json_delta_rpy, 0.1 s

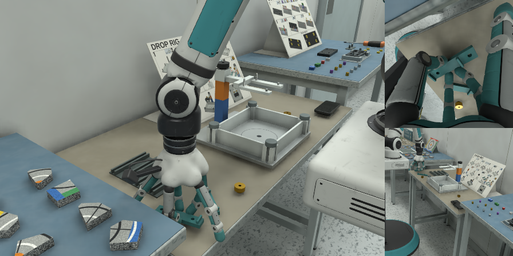R 390 228 31, 0 0 -100, 24 -97 0, 22, tips 0 -18 146, 100 -33 140, 11 16 146, -11 16 146, -93 -30 143. Base. Camera 36 642 471, 56 -71 -42, -79 -62 0

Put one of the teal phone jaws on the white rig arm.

{"arm": {"position": {"x": 0.2, "y": -4.3, "z": 3.6}, "grip": 0.04}}
